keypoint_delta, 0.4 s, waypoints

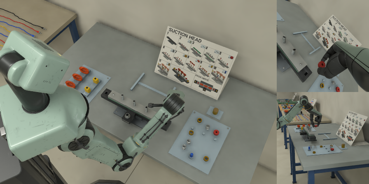R 122 1145 722, 1 100 -1, 24 0 97, 12, tips 20 36 148, 21 79 150, 8 54 76, -14 51 68. Base. Camera 1326, -3 81 59, 100 4 0

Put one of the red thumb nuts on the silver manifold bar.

R372479566501499512493499490t501513497i502486496m500500500r500500500 B500500500
